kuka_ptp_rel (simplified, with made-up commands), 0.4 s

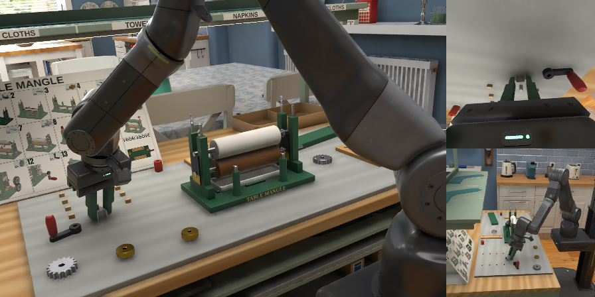R joints -44 48 84 -18 33 43, 558 350 812, 32 8 -94, -26 97 0, 22. Torso joints 376. Base. Camera -240 480 1184, 84 -44 -32, -49 -87 -7

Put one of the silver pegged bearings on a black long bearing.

PTP_REL {A1 0.16, A2 -2.32, A3 -0.67, A4 1.31, A5 2.82, A6 -1.72}
GRIP(15.0)
